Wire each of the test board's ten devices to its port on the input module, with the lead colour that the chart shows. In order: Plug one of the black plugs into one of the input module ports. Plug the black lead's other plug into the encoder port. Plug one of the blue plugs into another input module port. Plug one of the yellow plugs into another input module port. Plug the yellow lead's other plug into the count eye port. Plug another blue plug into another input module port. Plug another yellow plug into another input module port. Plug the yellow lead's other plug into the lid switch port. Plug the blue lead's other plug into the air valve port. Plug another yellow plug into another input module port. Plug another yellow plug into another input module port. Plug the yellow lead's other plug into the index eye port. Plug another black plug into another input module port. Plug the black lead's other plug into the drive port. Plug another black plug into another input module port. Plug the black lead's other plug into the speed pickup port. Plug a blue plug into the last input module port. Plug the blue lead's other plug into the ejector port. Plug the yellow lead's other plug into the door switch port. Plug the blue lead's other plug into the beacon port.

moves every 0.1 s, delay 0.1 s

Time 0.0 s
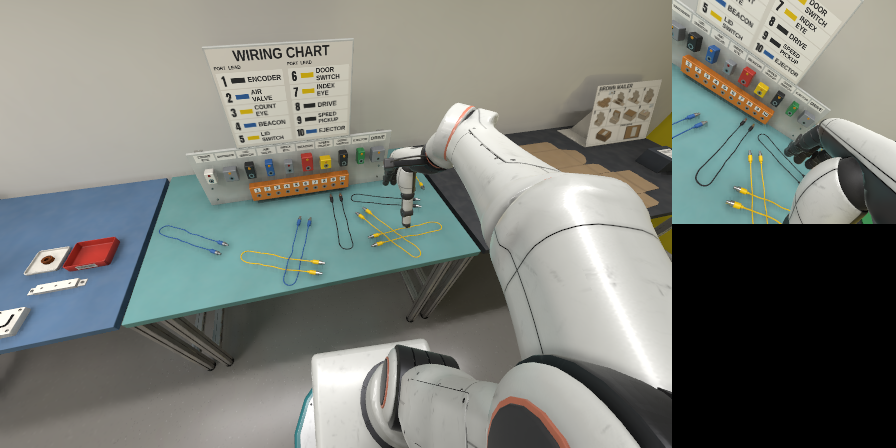C548 R544614378499600500487500599136t521485675i530648677m506649678r482650673l460647646e532531246 E492549

hold
Ri499500500m500498500
Ri497500500m500473498r500485502l500497502
Ri494500500m501437479r501441491l502469509
Ri493500499m502423446r502416458l509424494
Rm503445439r503430425l510414454
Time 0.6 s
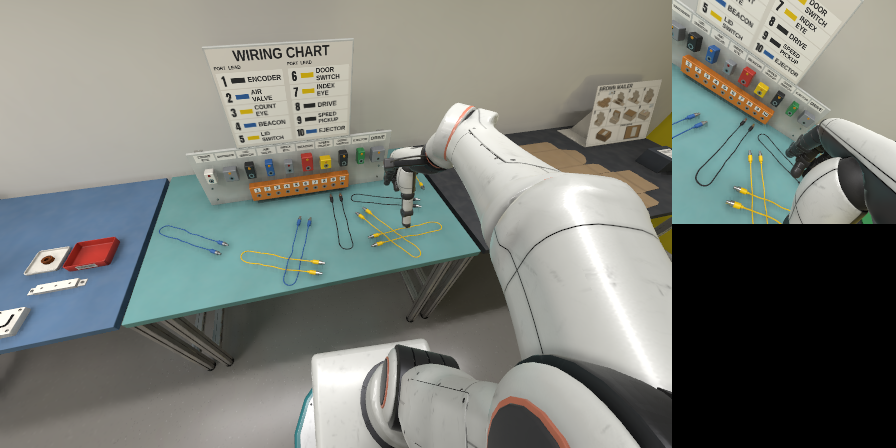C548 R544614378500600500487500599118t521485675i525648677m506599666r483607670l462626654e532531246 E492549

Rm502478457r502470440l506446436
R500500500m501496484r501494471l501487452
Rm500499491r501500495l499502479
Rm500500494r501500497l501500495
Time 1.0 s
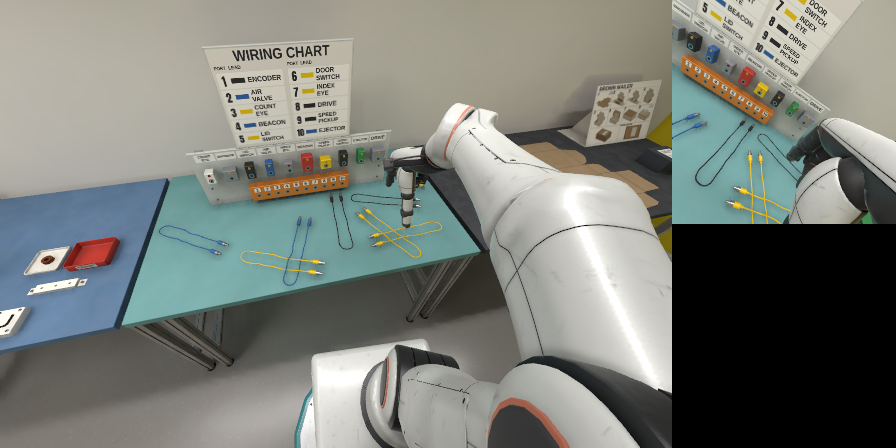C548 R544614378500600500487500599097t521484675i522643678m509562610r485556600l469555589e532531246 E492549

Rr500501493l501500495 B501504501
B503514504
Rr500500497l501501498 B506527507
Rr500500499 B509540510
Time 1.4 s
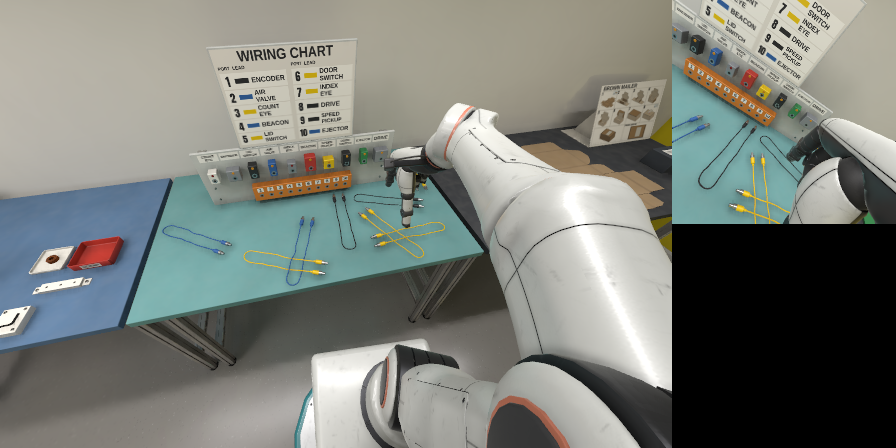C548 R539614378499600500486500599097t521484675i522643678m509562606r486557594l470555585e527531246 E492549

B511549512
B512556514
B512559515
B512559515
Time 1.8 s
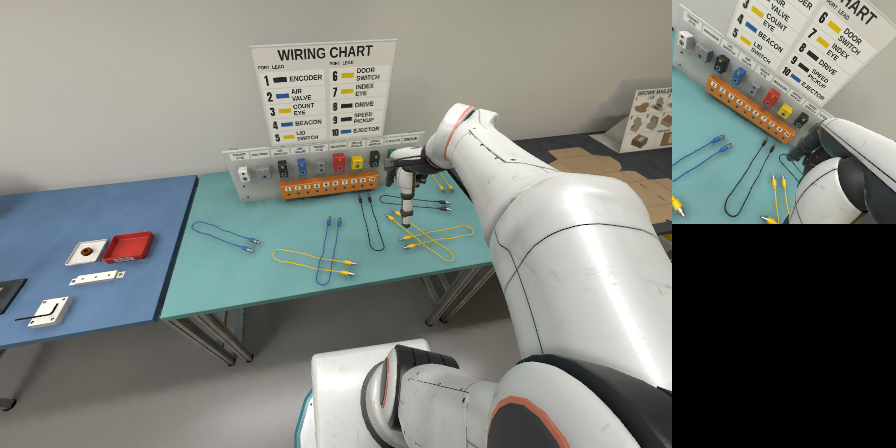C548 R533615378499600500486500599097t521484675i522643678m509562606r486557594l470556585e522533246 E492549

B511554514
B510547512
B508537509
B506525506
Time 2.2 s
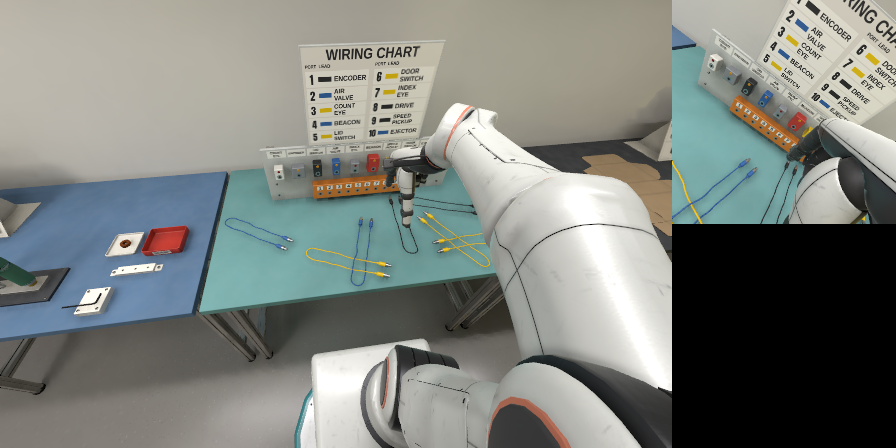C549 R535615377500600500486500599097t521484675i522643678m509562606r486557594l470556585e525533245 E492549

B503512503
hold
hold
hold
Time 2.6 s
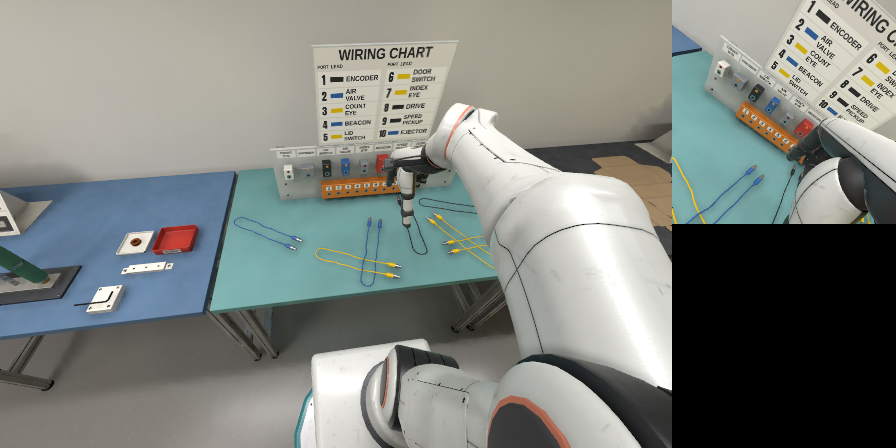C549 R548617373500600500487500599097t521484675i522643678m509562606r486557594l470556585e535534242 E492549

hold
hold
hold
hold
E510499
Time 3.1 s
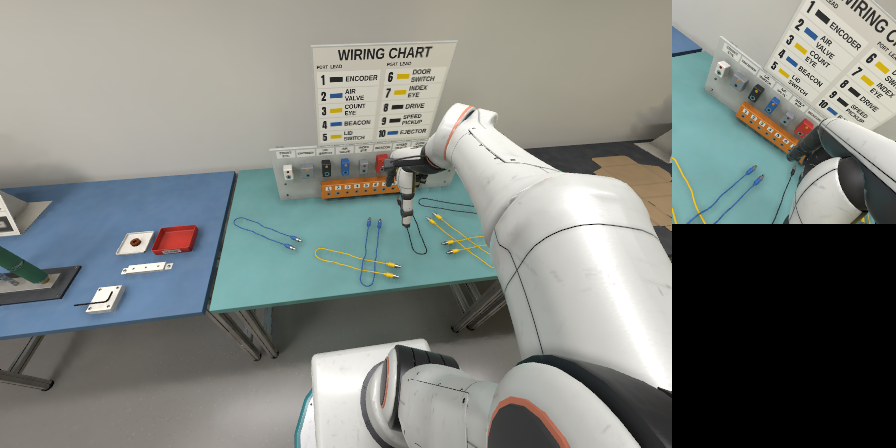C549 R547617374500600500487500599097t521484675i522643678m509562606r486557594l470556585e534534242 E492549

E530496
E557492
E586488
E613485
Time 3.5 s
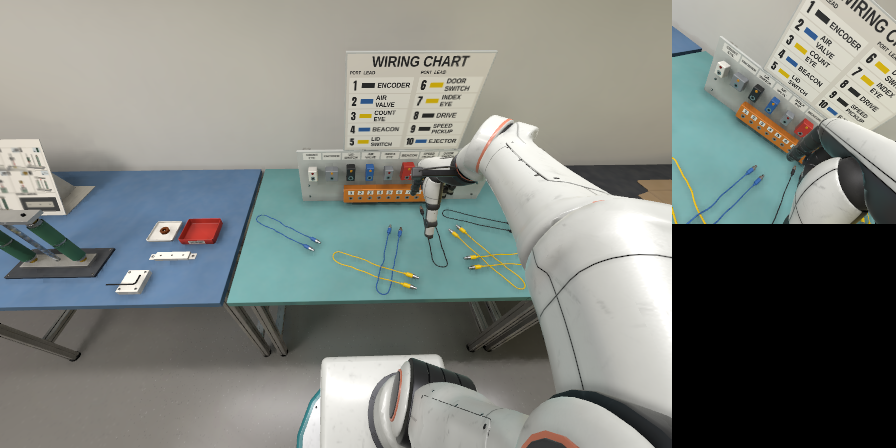C548 R557619368500600500499500600097t521484675i522643678m509562606r486557594l470556585e529536238 E501547

E636482
E653480
E663479
E665478
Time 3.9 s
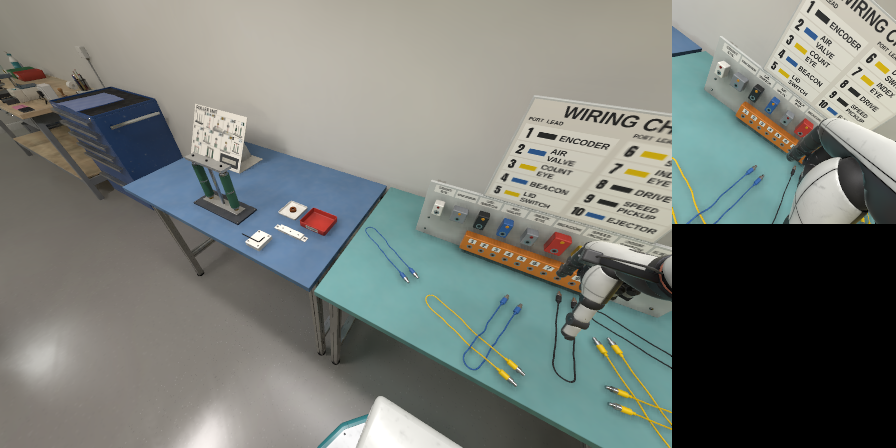C543 R622620320499600500550500586097t521484675i522643678m509562606r486557594l470556585e532538223 E541542

E661479
E649480
E631483
E607486
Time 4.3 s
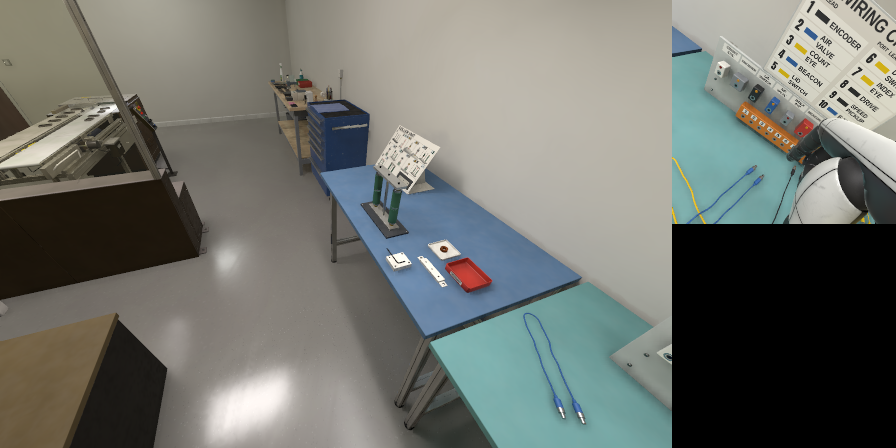C538 R650624219500600500595500532097t521484675i522643678m509562606r486557594l470556585e518542205 E579537

E578490
E546494
hold
hold
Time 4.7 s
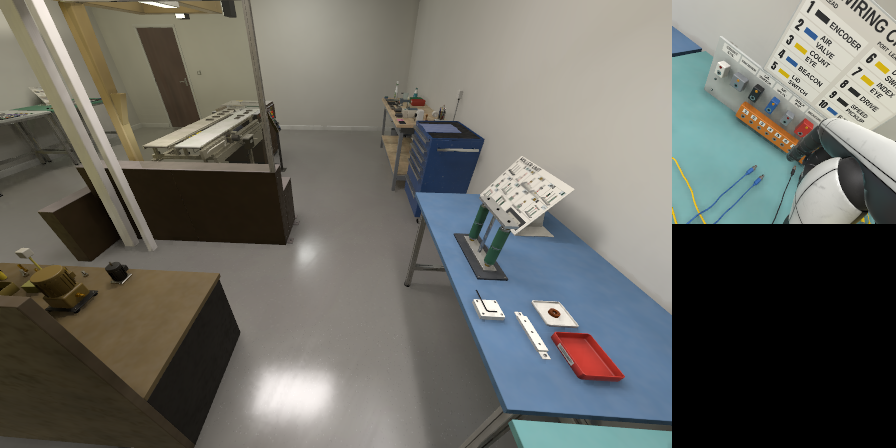C536 R635622160500600500600500495097t521484675i522643678m509562606r486557594l470556585e508540196 E594535

hold
hold
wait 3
E489501
E468504
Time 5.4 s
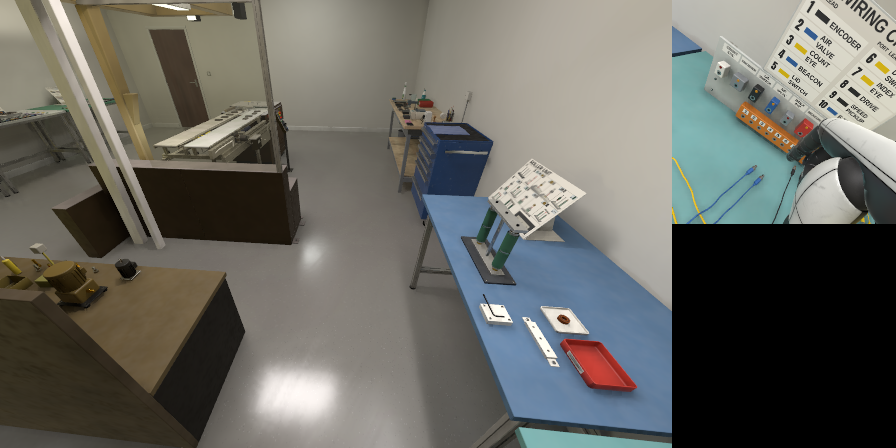C536 R633622157500600500600500492097t521484675i522643678m509562606r486557594l470556585e507540196 E594535

E440508
E410512
E384515
E361518
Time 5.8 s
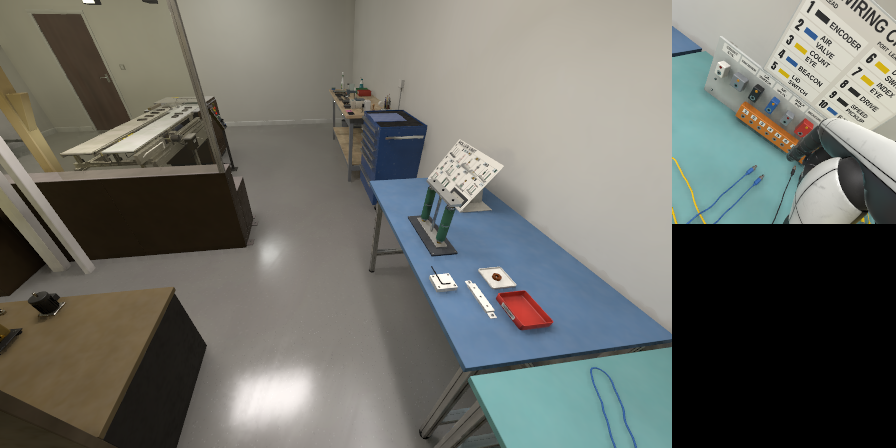C536 R644619187500600500599500513097t521484675i522643678m509562606r486557594l470556585e513536199 E575538

E346520
E337522
E335522
E340521
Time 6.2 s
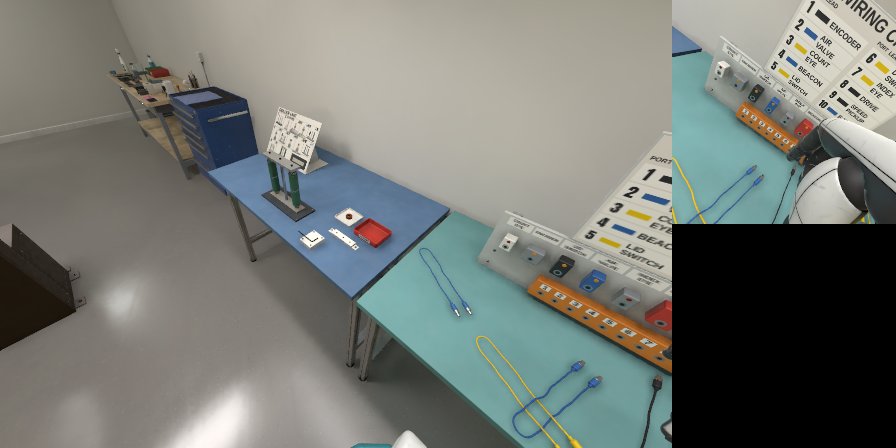C541 R642620281499600500572500569097t521484675i522643678m509562606r486557594l470556585e528537213 E535543

E352520
E371517
E397514
E426510
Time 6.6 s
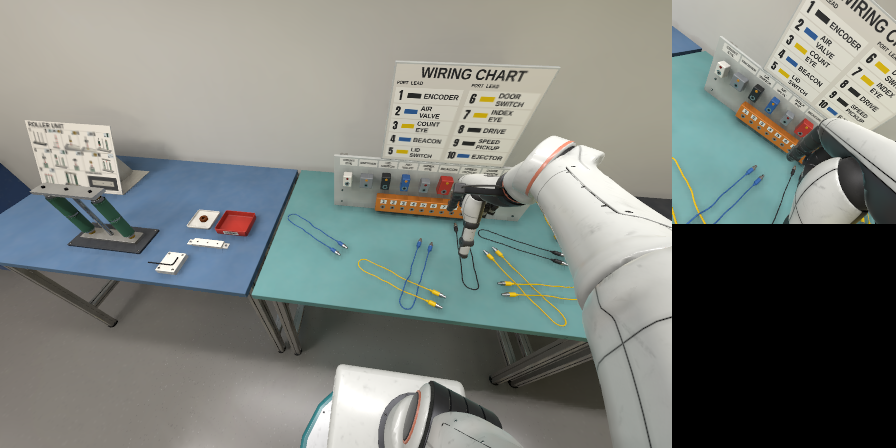C546 R578617357500600500513500599097t521484675i522643678m509562606r486557594l470556585e533534233 E504547

E456506
hold
hold
hold
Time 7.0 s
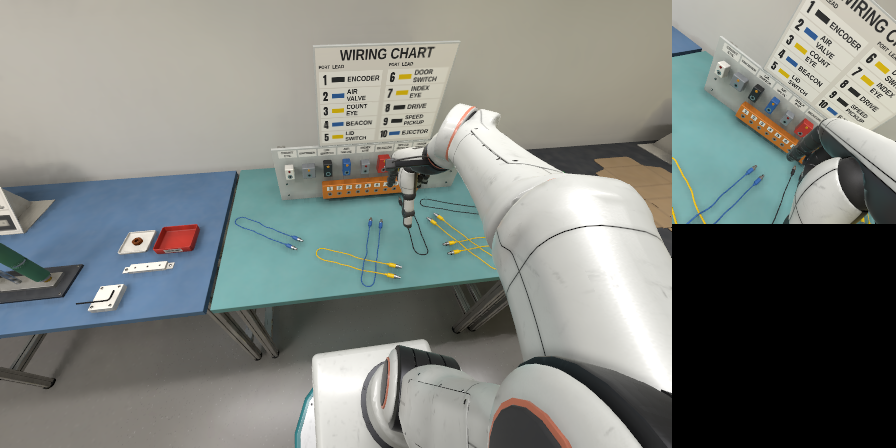C549 R548617373500600500488500599097t521484675i522643678m509562606r486557594l470556585e534534242 E492549

hold
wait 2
R492499504501504501500t500502501i500499500
R484498509501508502500t500508501i500493500
R476497512502511504500t500511502i500491500
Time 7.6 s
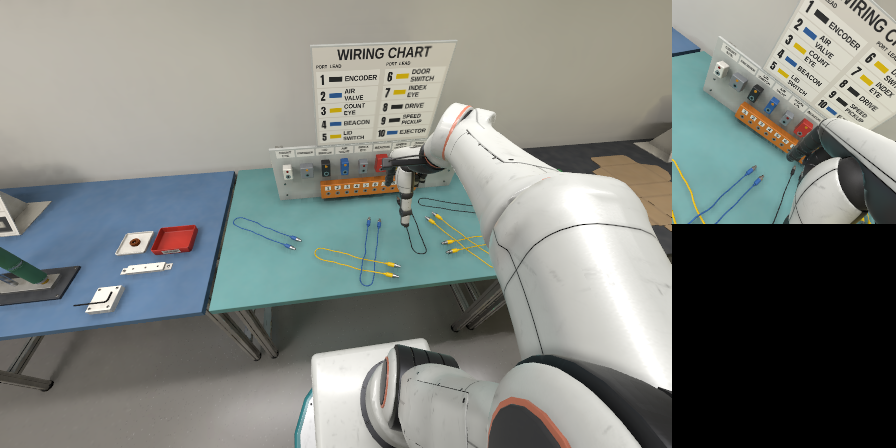C549 R544617375498600500491500600095t521485675i522640679m509562606r486557594l470556585e535534242 E492549

R471496515503514504500t500514501i500492499
R468496515503516504500i500492499
R468495515503516505500i500489499
R468495515503515506500t500503498i500488500
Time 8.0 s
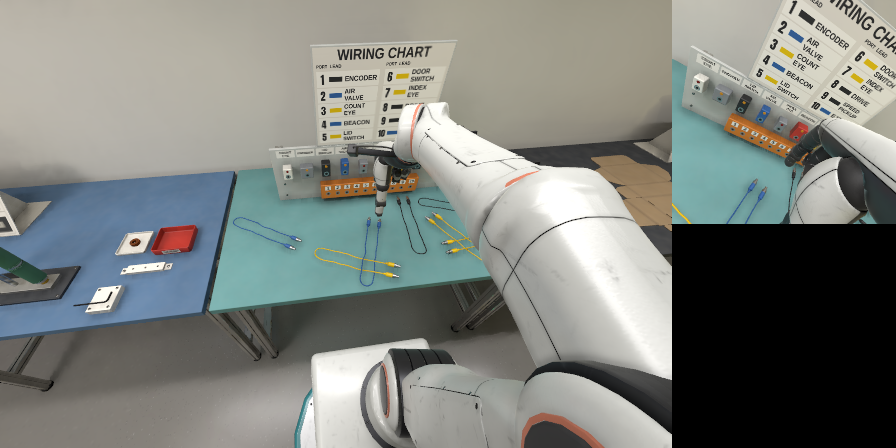C549 R531615382493600504513497599073t522501678i522628678m509562606r486557594l470556585e540533244 E492549

R468497515503515505500t500509499i500487500
R467497516503516505500t500511500i500487500
R468495518503515505500t499512500i499488500
R468495517503515505500t500512500i500488500
